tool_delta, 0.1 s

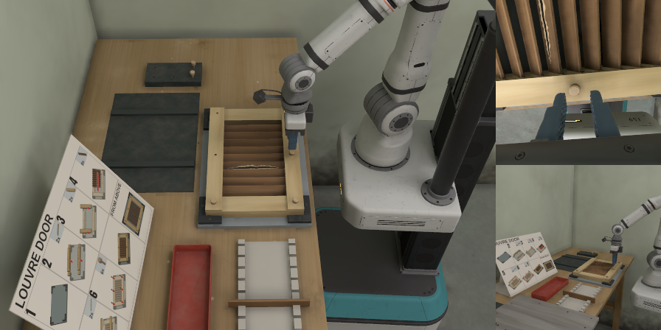R 111 1094 1036, 0 100 0, -1 0 100, 26. Base. Camera 1175, 0 75 66, 100 0 0

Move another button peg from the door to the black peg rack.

R498496510501500500500 B500500500
